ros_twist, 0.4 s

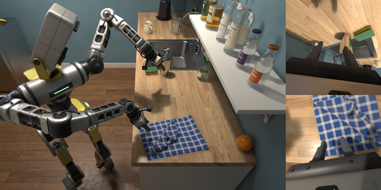R 431 265 969, 28 44 -85, 84 -54 0, 42. L 225 588 1097, 6 57 -82, -99 11 0, 60. Camera 859 -202 1775, -52 52 -68, 71 71 0

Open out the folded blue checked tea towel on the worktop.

right_twist: {linear: {x: -0.047, y: 0.002, z: -0.078}, angular: {x: -0.02, y: 0.01, z: 0.00}}
right_gripper: {position: 0.042}
left_twist: {linear: {x: 0.000, y: 0.000, z: 0.000}, angular: {x: 0.00, y: 0.00, z: 0.00}}
left_gripper: {position: 0.060}
